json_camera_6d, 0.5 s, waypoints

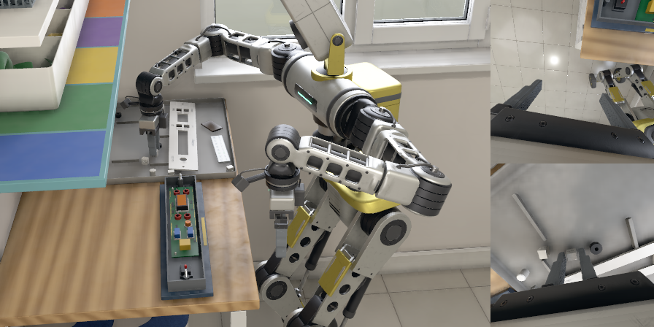R -268 -44 2150, 1 86 51, 16 -50 85, 25. L 73 143 1489, 1 86 51, 4 -51 86, 110. Base. Camera 1075, -1 -86 -51
{"right": {"position": [-0.268, -0.044, 2.150], "rotation": [-0.987, -0.076, 0.140, 0.159, -0.501, 0.851], "gripper": 0.025}, "left": {"position": [0.073, 0.143, 1.489], "rotation": [-0.999, -0.012, 0.035, 0.036, -0.507, 0.861], "gripper": 0.110}, "base": [0.000, 0.000, 0.000]}

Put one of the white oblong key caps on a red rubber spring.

{"right": {"position": [-0.269, -0.041, 2.152], "rotation": [-0.986, -0.081, 0.147, 0.168, -0.500, 0.850], "gripper": 0.000}, "left": {"position": [0.073, 0.143, 1.489], "rotation": [-0.999, -0.012, 0.035, 0.036, -0.507, 0.861], "gripper": 0.110}, "base": [0.000, 0.000, 0.000]}
